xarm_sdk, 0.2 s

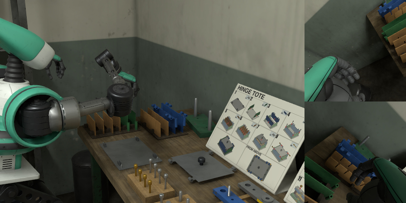R 576 59 170, 3 -1 -100, 99 -16 3, 23, tips 15 28 124, 24 66 125, 6 66 125, -10 40 66, -21 39 59. L 373 389 232, 0 0 -100, -100 4 0, 31, tips 15 -24 124, 21 -70 125, 4 -70 125, -12 -71 122, -28 -72 109. Base. Camera -307 -1300 664, 57 76 -31, 80 -60 0
right.set_servo_cartesian([576.0, 58.7, 170.4, 178.2, 0.5, 80.5])
right.set_gripper_position(203)
right.move_thumb(15.2, 28.1, 123.8)
right.move_index(23.6, 66.1, 124.7)
right.move_middle(6.4, 65.9, 124.7)
right.move_ring(-10.1, 39.9, 65.7)
right.move_little(-21.4, 39.0, 59.1)
left.set_servo_cartesian([372.6, 388.8, 232.2, -179.7, 0.0, -92.5])
left.set_gripper_position(274)
left.move_thumb(15.1, -23.9, 124.1)
left.move_index(21.0, -70.0, 125.5)
left.move_middle(4.1, -69.7, 125.3)
left.move_ring(-12.4, -70.5, 121.6)
left.move_little(-27.6, -72.1, 109.4)
base.move(0.0, 0.0, 0.0)

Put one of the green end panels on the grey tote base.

right.set_servo_cartesian([587.1, 103.2, 143.1, 177.4, 0.0, 79.0])
right.set_gripper_position(230)
right.move_thumb(15.2, 26.5, 124.0)
right.move_index(23.6, 67.7, 124.9)
right.move_middle(6.4, 67.4, 124.9)
right.move_ring(-10.2, 40.3, 66.3)
right.move_little(-21.2, 39.0, 59.1)
left.set_servo_cartesian([372.7, 388.6, 232.0, -179.7, -0.1, -92.5])
left.move_thumb(15.2, -23.5, 124.4)
left.move_index(21.0, -69.6, 125.5)
left.move_middle(4.1, -69.9, 125.4)
left.move_ring(-12.5, -70.5, 121.7)
left.move_little(-27.5, -71.9, 109.4)
base.move(-0.1, 0.2, 0.0)
